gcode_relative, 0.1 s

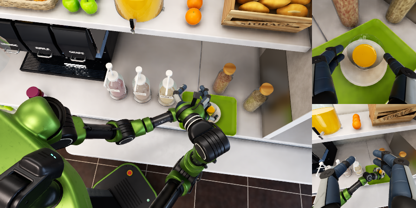R 537 48 703, 69 59 -42, 65 -76 0, 42, tips 0 -30 145, 12 29 147, -12 29 146. L 772 43 148, 75 7 -66, 9 -100 -1, 94, tips 0 56 145, 12 -55 146, -12 -55 146. Camera 233 -151 1402, 22 31 -92, 80 -60 -1

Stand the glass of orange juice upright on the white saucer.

T1 G91 G1 X0.0 Y0.0 Z0.0 A0.0 B0.0 C0.0 S42.5
T2 G91 G1 X-11.0 Y-0.8 Z10.2 A0.0 B0.0 C0.0 S94.7
